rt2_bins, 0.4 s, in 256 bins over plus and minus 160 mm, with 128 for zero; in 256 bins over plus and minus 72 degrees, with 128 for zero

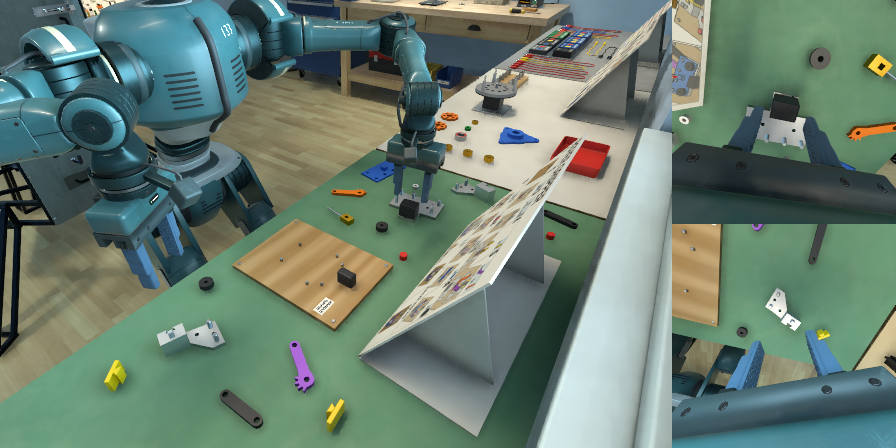R 369 -299 1000, 0 0 -100, 48 -88 0, 54. L 478 210 889, 0 0 -100, -99 -11 0, 52. Base. Camera 796 -446 1352, -50 61 -61, 79 62 -2

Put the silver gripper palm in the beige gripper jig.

0 118 115 81 128 128 63 129 128 128 126 128 128 128 134 128 128 128
